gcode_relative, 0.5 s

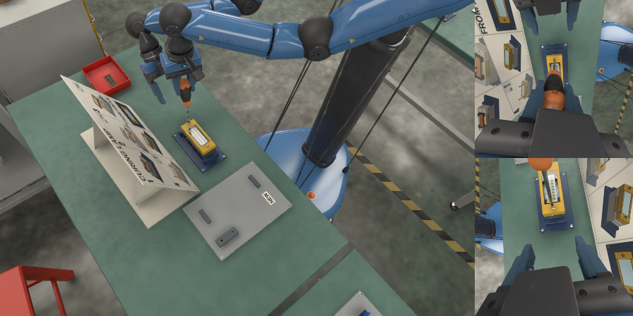R 513 -296 952, 0 57 -82, 100 0 0, 68. L 520 -201 1079, 0 0 -100, -95 31 0, 31. Base. Camera 844 347 1824, -35 -34 -88, -76 65 5

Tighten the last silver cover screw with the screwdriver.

T2 G91 G1 X0.2 Y-0.8 Z-0.1 A0.3 B-0.4 C46.1 S0.5
